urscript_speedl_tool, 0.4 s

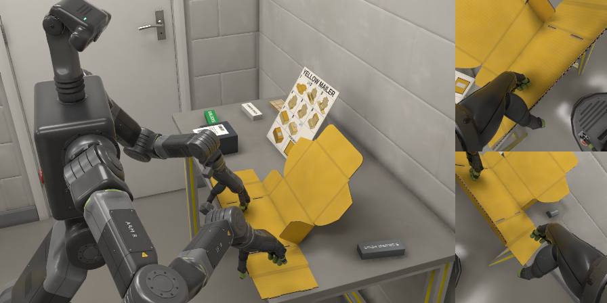R 49 919 982, 0 100 1, 79 -1 61, 80, tips 15 -1 124, 21 94 125, 4 95 125, -12 95 122, -28 96 107. L -35 973 1293, -24 97 0, -97 -24 0, 86, tips 15 4 124, 21 -97 125, 4 -98 125, -12 -98 121, -28 -97 106. Base. Camera 1802, -1 51 86, 100 3 0

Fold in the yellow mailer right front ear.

speedl(in_tool([0.081, -0.130, 0.031, 0.01, -0.01, 0.18]), a=5) # right
rq_move(42) # right
set_thumb([0.000, 0.000, 0.000]) # right
set_index([0.000, 0.000, 0.000]) # right
set_middle([0.000, 0.000, 0.000]) # right
set_ring([0.000, 0.000, 0.000]) # right
set_little([0.000, 0.000, 0.000]) # right
speedl(in_tool([0.000, 0.001, 0.000, 0.00, 0.00, 0.00]), a=5) # left
rq_move(19) # left
set_thumb([0.000, 0.000, 0.000]) # left
set_index([0.000, 0.000, 0.000]) # left
set_middle([0.000, 0.000, 0.000]) # left
set_ring([0.000, 0.000, 0.000]) # left
set_little([0.000, 0.000, 0.000]) # left
set_base([0.000, 0.000, 0.000])
